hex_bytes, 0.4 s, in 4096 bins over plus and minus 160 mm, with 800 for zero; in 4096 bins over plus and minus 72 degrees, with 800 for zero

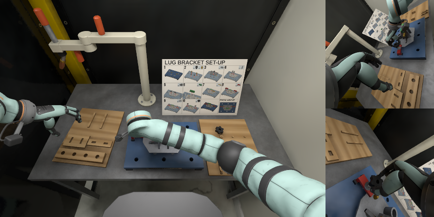R -108 569 339, 0 100 0, -26 0 96, 19, tips 12 17 104, 12 60 105, 5 38 53. L -315 428 265, 1 100 -1, -64 0 -77, 60, tips 13 -3 104, 20 -75 105, 5 -76 105. Base. Head 0 50. Camera 690, 0 78 62, 100 0 0

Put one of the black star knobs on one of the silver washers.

8048008A5800800800F2F800800800800800800800800800800800800800800800423800800800800800800800800800800800800800800
